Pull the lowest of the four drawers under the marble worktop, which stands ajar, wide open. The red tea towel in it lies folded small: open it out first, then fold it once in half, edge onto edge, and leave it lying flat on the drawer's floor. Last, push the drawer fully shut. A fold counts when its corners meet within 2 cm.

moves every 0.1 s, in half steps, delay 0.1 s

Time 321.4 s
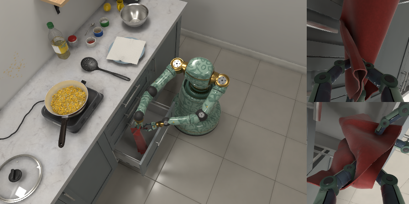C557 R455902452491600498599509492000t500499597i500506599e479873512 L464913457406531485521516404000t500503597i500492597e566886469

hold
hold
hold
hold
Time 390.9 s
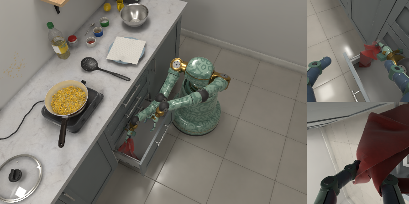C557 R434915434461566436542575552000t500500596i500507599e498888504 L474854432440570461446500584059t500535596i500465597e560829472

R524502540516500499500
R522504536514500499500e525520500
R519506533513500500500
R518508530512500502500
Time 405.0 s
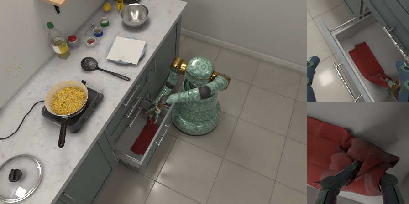C557 R468980514476597498504503600000t500500596i500507599e516921564 L480878461447580472453500588083t500548597i500452597e562823473

R502536528509488500500
R517536526505498494500
R531530519502510490500
R541524512501520489500
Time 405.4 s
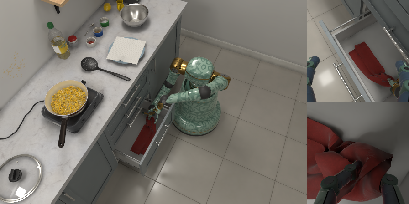C557 R469988520478598502498498600000t500500596i500507599e516921564 L480878461447580472453500588083t500548597i500452597e562823473

R546518506501526487500e516502494
R548514501501528487500e506502496
R547510498501530487500e504500495
R546508495501528485500e503500495
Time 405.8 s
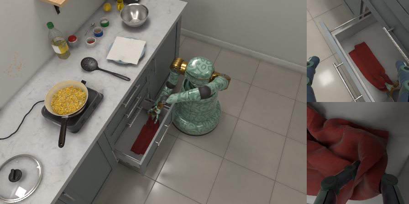C557 R479992521488599506517496598000t500500596i500507599e519921564 L480878461447580472453500588083t500548597i500452597e562823473

R538508494502522486500e497500492
R529508494503516488500e496502489
R520504496503512495500e498502490
R512502497501508498500e496500494
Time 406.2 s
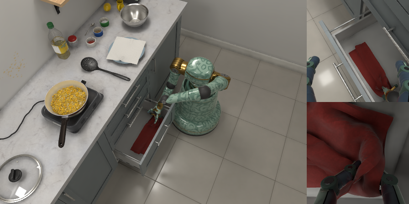C557 R487994520498600509531492595000t500500596i500507599e519922563 L480878461447580472453500588083t500548597i500452597e562823473

hold
hold
hold
hold
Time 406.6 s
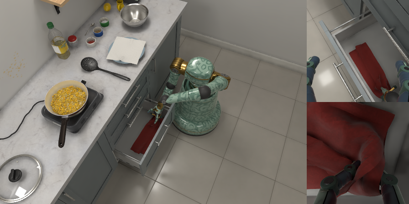C557 R488995519499600509534492594000t500500597i500507599e519922562 L480878461447580472453500588083t500548597i500452597e562823473

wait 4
R500506504506502496500
R501514507511504492500
R500516509511502490500e496502467
R500514509512500493500i500468476e500502467
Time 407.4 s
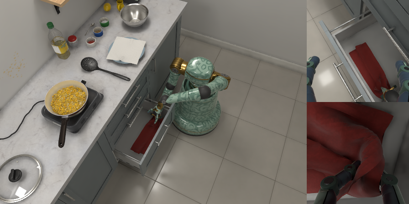C557 R488997520503599514535486593000t500500597i500507599e518922558 L480878461447580472453500588083t500548597i500452597e562823473

R501508507509500495500t500513491i500475483e498500475
R500504504505502498500t500503497i500487493e500500482
R501500503505500498500t500487500i500506498e500500482
R501498503508500497500t500493500i500500498e500500480
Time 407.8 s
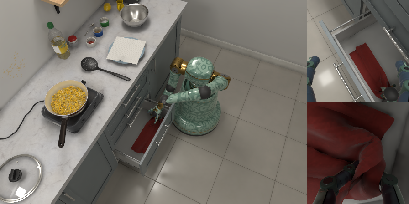C557 R488999522507598520535479591000t500498596i500507599e518922554 L480878461447580472453500588083t500548597i500452597e562823473

R503496504509500495500t500483500i500511498
R504494506509500495500t500489500
Rt500492500
Rt500498500i500504500e489498504
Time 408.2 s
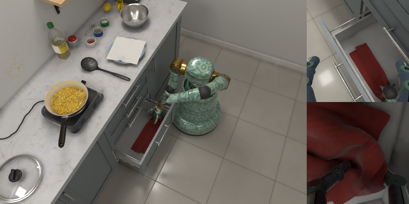C557 R489998523510596526534472590021t500483596i500515596e518922553 L480878461447580472453500588083t500548597i500452597e562823473

R502496501t500497500i500504500e482498509
R506490507e494500513
R507482512503500499500t500496500i500505500e509502513
R507470512e513502519
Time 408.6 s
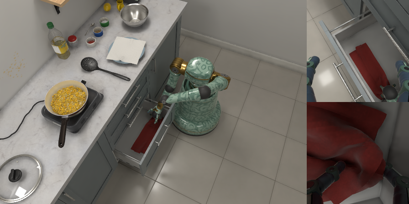C557 R489997524510596527534472590029t500480596i500519596e517922556 L480878461447580472453500588083t500548597i500452597e562823473

R505458513500500500500t500496500i500504500e509500533
R501444507491498505500e508498544
R495434496483496508500t500496500i500504500e509496546
R481426484478490509500e504496535
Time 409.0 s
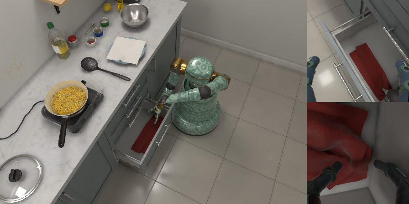C557 R490987525508597523533476591036t500476596i500523596e520921565 L480878461447580472453500588083t500548597i500452597e562823473

R468422474476482509500t500496500i500505500e501498516
R457428464475476510500e497500496
R449438458477474511500t500496500i500505500e484500486
R444454458482472509500i500503500
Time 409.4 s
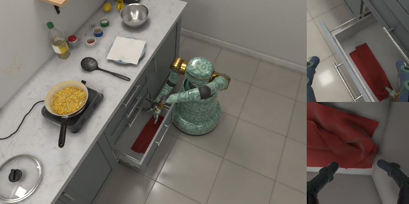C557 R482972519499600506521495598045t500472596i500528596e519921566 L480878461447580472453500588083t500548597i500452597e562823473

R446470464486472507500t500496500i500504500
R459482474491478505500
R475490484496486505500
R488494492498492504500
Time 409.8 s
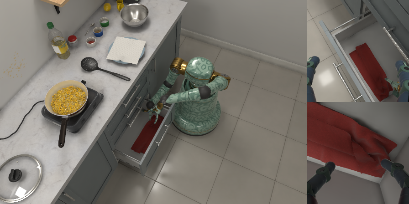C557 R471966511494600496503504600053t500468596i500531597e512920564 L480878461447580472453500588083t500548597i500452597e562823473

hold
hold
hold
R505504504503502499500t500506500i500494500
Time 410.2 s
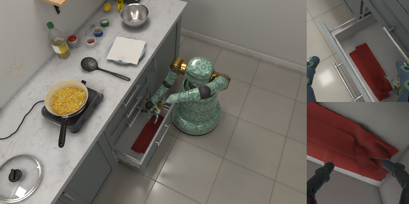C557 R470966511493600496500504600053t500468596i500532596e511920563 L480878461447580472453500588083t500548597i500452597e562822473

R507510510507504499500
R509516518514508498500
R509522522517510497500t500503500i500495500
R511530527517510497500t500504500i500495500
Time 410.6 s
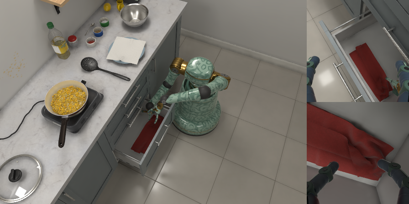C557 R472970514495600505506495600042t500474596i500526596e512920563 L480878461447580472453500588083t500548597i500452597e562822473

R513536533517510497500t500504500i500495500
R514540535520512496500t500505500i500495500
R514540535520512496500t500505500i500495500
R515542534519510498500t500505500i500495500
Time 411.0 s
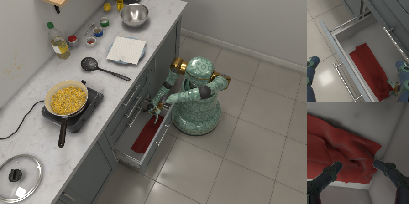C557 R475979522499598519514481597031t500479597i500521597e513921562 L480878461447580472453500588083t500548597i500452597e562823473

R515544534518510500500t500505500i500495500
R514542531515510501500t500505500i500495500
R513540528513510500500t500505500i500495500
R511538523512510499500t500505500i500495500
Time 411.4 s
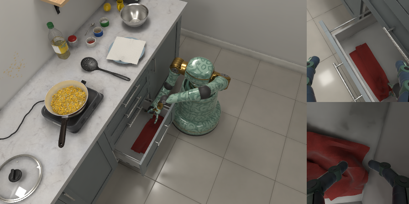C557 R478988529502595531521469593019t500485597i500515597e514921560 L480878461447580472453500588083t500548597i500452597e562823473

R509536519510506498500t500505500i500495500
R508530515507504499500t500505500i500495500
R507526512505502498500t500505500i500495500
R505522509t500505500i500495500
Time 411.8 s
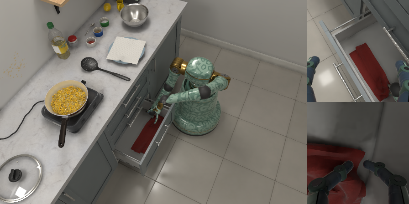C557 R479996533504593537523464590008t500491597i500510597e513921556 L480878461447580472453500588083t500548597i500452597e562822473

R503518504t500505500i500495500
R504514502t500505500i500495500
R502512501t500504500i500495500
R500506500t500502499i500497499
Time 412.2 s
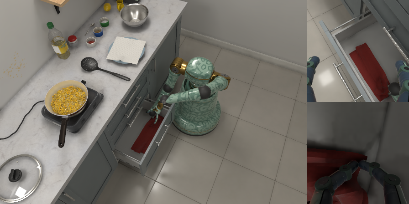C557 R480999533504593537523463590000t500496597i500505597e512921554 L480878461447580472453500588083t500548597i500452597e562822473

R497502501t500509496i500488494
R493500506t500515491i500479486
R489498510503500499500t500519487i500474480
R485498513504500500500
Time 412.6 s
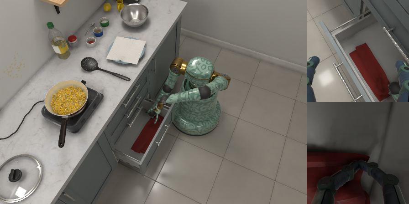C557 R478999534505593537523463590000t500498596i500504596e511920553 L480878461447580472453500588083t500548597i500452597e562822473

R482498514506500501500i500474481
R482496516505502503500t500517489
R482496516505502503500
R482496514
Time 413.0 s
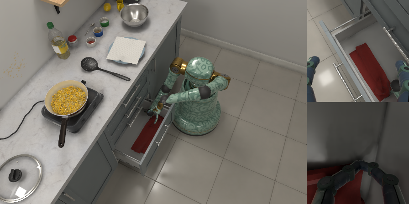C557 R474999537504591541524459588000t500499595i500504597e508919552 L480878461447580472453500588083t500548597i500452597e562822473

R486496511t500516489
R493490506
R498480499496498503500
R504462491489498504500t500509493i500481487e515506543
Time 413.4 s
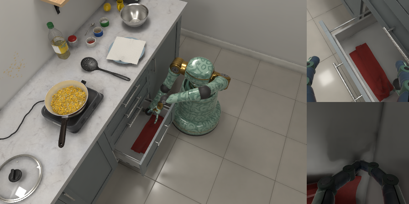C557 R472998538503591541524460588000t500500595i500504597e507919554 L480878461447580472453500588083t500548597i500452597e562822473

R510446478483498503500t500498498i500494496
R515434463477496502500t500486501i500510500
R521432450472496502500t500490501i500508501
R525438443471498500500t500486501i500515502
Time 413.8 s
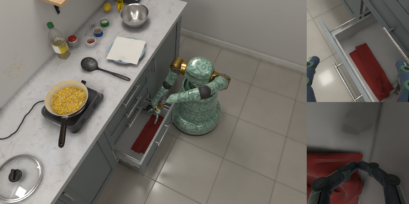C557 R475986530500597525523475594008t500490596i500509596e514920564 L480878461447580472453500588083t500548597i500452597e562822473

R524448440472498498500t500493500i500508501
R522462444476498500500t500491500i500510500
R516472452479500501500t500495500
R511482468485500499500t500494501i500507500
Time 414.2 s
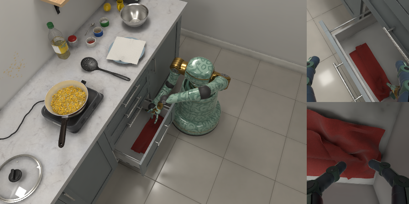C557 R479977518501600507522493597029t500480596i500519597e518921563 L480878461447580472453500588083t500548597i500452597e562823473

R507490481492500498500t500496500
R504496491496500498500t500498500
hold
hold
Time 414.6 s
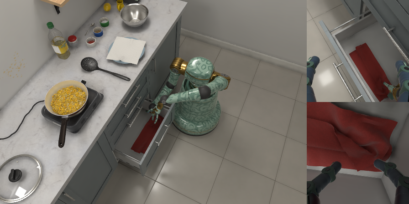C557 R480976516502600503521496598036t500476596i500523597e519922563 L480878461447580472453500588083t500548597i500452597e562823473

R508506502499504497500
R519514502500508491500t500501500i500497499e500500500
R533530505502510486500i500499499e493500501
R547544504505512480500i500499500e495500497
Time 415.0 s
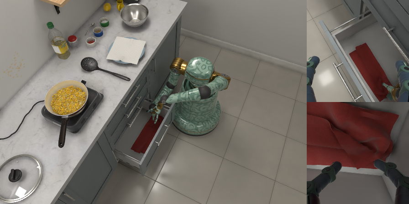C557 R484980516508600504526494596034t500477596i500522597e519922563 L480878461447580472453500588083t500548597i500452597e562823473

R554554503506512478500e499500488
R552556502505512480500e497500483
R540550503503508484500e496500480
R527540504501504487500
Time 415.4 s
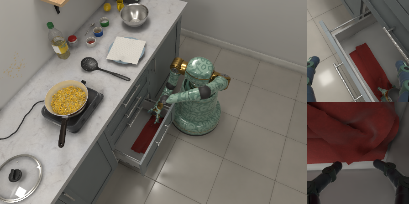C557 R495992517523597506532487594034t500477596i500522597e518922560 L480878461447580472453500588083t500548597i500452597e562822473

R514532502501502494500
R506528501
R500520500
R500512500
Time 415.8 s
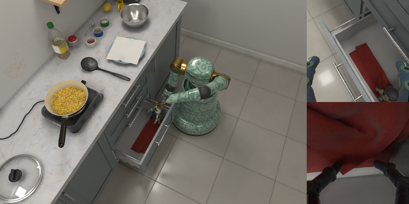C557 R497998517526596506533485593034t500477596i500522597e517922556 L480878461447580472453500588083t500548597i500452597e562823473

R500506500
R500502500t500501500i500499500
R501500498t500506499i500491498
R500500496497500501500t500504500i500495500
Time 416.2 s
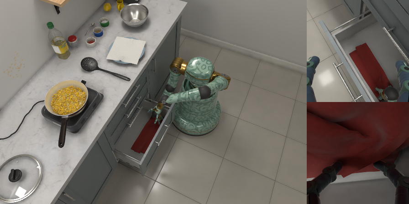C557 R497999517526596506533485593031t500478596i500521597e517922555 L480878461447580472453500588083t500548597i500452597e562822473

R500500496t500502500i500496499
R499498497497502501500t500509498i500487496
R498498495t500517494i500477490
R498500495499500502500t500519492i500474487
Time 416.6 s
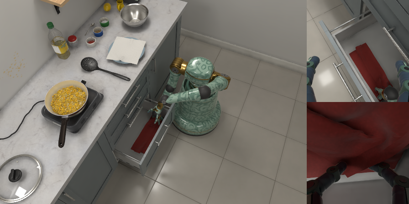C557 R496999516526597504533487593008t500488594i500507593e517922555 L480878461447580472453500588083t500548597i500452597e562822473

R498500495498500504500t500515493i500481489
R500498496t500512495i500485492
R500498496
R498498495498500499500
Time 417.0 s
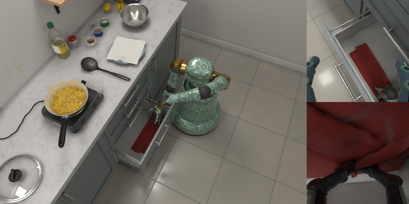C557 R496999515524597503534488593000t500493594i500502592e517922554 L480878461447580472453500588083t500548597i500452597e562822473

R498498495t500513493i500484490
R500498496t500514493i500483490
hold
R501498498
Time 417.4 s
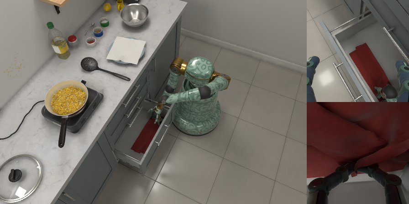C557 R495999514525597503534489594000t500493594i500502593e516921553 L480878461447580472453500588083t500548597i500452597e562822473

Rt500514492i500482488
R500498500t500515492
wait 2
R499490502502500501500i500481488
R500482504504500500500
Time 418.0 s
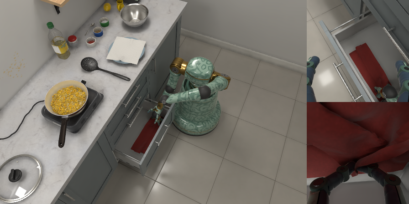C557 R495999513525597503534489594000t500493595i500503593e516921553 L480878461447580472453500588083t500548597i500452597e562822473

R501474507504498500500t500515491i500481487
R501470507504494500500
R498466508506494501500t500516491i500480487
R499466511505494503500
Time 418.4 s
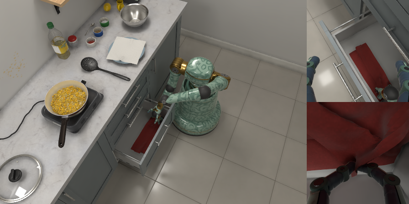C557 R495995515525597507531485594000t500493595i500502594e517922557 L480878461447580472453500588083t500548597i500452597e562822473

R498472508504494502500
R499480506504496497500i500480486
R500488504
hold
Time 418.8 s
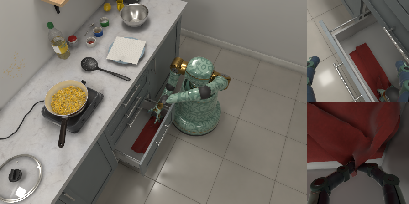C557 R495990516525596511528482594000t500494595i500502594e517922559 L480878461447580472453500588083t500548597i500452597e562823473

hold
hold
R506494507504490497500
R510490511508482493500
